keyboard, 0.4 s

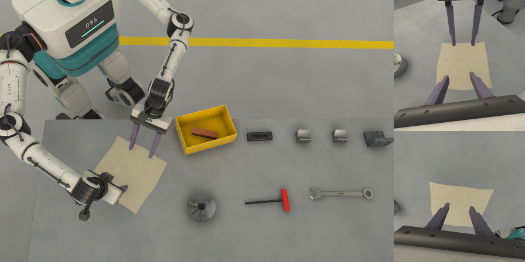R -177 1245 314, 17 93 33, -87 -1 49, 63. L -94 1231 435, -24 84 -49, -93 -5 36, 65. Camera 1306, 8 92 38, 100 -8 0

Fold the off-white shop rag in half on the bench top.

R> a4 r1 s6 i2 l2 L> a18 f6 s8 k3 e6 l1
